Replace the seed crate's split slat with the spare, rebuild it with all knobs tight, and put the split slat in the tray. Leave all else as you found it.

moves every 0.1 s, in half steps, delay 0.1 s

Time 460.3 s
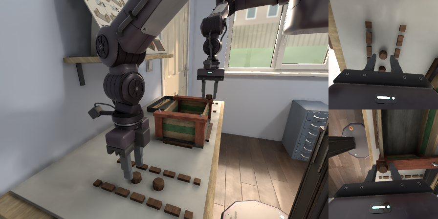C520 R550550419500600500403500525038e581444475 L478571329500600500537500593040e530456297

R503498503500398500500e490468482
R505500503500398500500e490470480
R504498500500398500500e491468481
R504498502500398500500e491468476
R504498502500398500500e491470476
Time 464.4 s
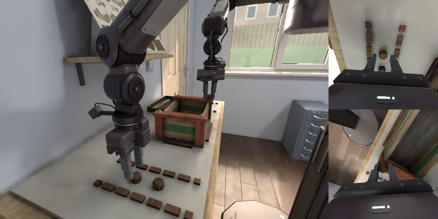C520 R550550419500600500402500481026e580439473 L478571329500600500537500593040e530456298

R502496501500550500500
R502498501500552500500
R502498501500552500500
R502498501500550500500
R500498500500550500500e501510498
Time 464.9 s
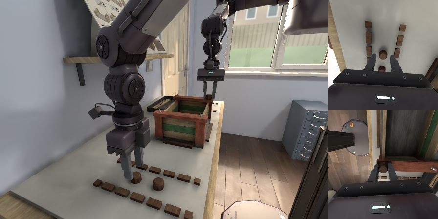C520 R550550419500600500405500530026e582445476 L478571329500600500537500593040e530456298

R500498500500550500500
R500498500500550500500
R502498501502552501500
R502498501500552500500
R502498501500550500500
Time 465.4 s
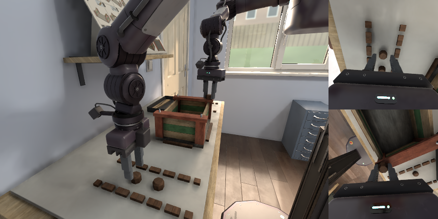C520 R550550419500600500430500572026e583449477 L478571329500600500537500593040e530456298

R502498501500550500500e502510501
R502498501500550500500e499508497
R500498500500550500500
R500498500500552500500
R502498501500550500500
